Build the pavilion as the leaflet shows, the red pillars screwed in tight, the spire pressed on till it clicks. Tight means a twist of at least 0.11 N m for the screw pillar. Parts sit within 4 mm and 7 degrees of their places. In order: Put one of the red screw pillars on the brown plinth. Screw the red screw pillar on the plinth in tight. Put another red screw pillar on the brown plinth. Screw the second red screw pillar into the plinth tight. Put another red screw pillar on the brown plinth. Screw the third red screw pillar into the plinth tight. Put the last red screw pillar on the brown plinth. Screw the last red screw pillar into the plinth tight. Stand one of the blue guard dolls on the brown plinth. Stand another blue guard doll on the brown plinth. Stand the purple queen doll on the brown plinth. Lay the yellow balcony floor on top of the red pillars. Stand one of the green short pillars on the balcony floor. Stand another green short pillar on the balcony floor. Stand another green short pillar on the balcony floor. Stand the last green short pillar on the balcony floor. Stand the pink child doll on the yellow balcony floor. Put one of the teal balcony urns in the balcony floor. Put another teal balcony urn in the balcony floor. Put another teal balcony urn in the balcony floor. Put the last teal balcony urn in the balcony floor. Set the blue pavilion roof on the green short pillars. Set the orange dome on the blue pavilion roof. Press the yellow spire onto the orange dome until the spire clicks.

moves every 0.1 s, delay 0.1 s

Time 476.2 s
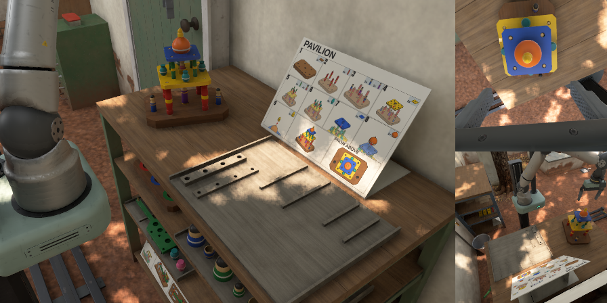C536 R452580540500600502525502403104e410518461

R482494493
R487496495
R493498497
hold
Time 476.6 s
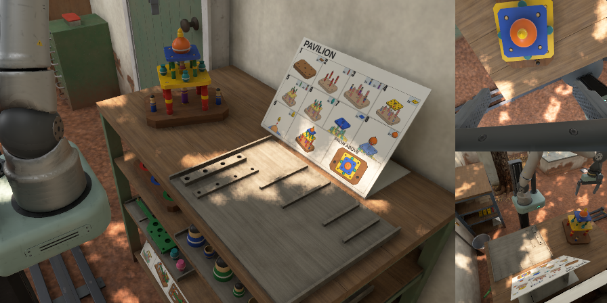C536 R444577537500600502525502403110e407514454

hold
hold
hold
hold
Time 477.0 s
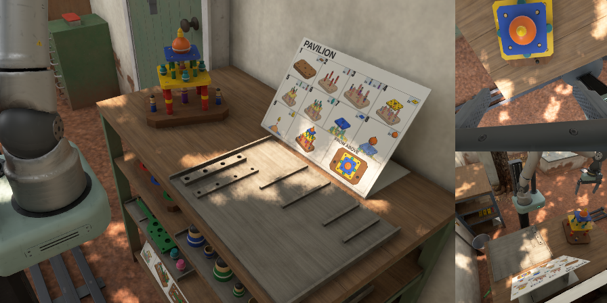C536 R443577537500600502525502403110e406514454

hold
hold
hold
hold
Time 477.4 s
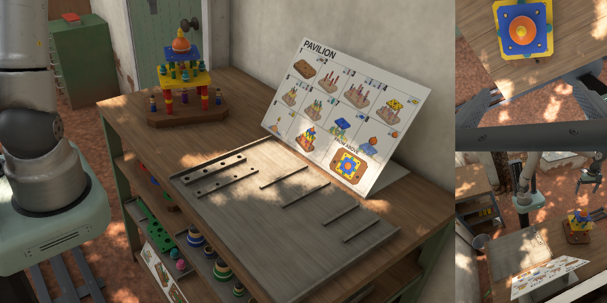C536 R443577537500600502525502403110e406514454

done
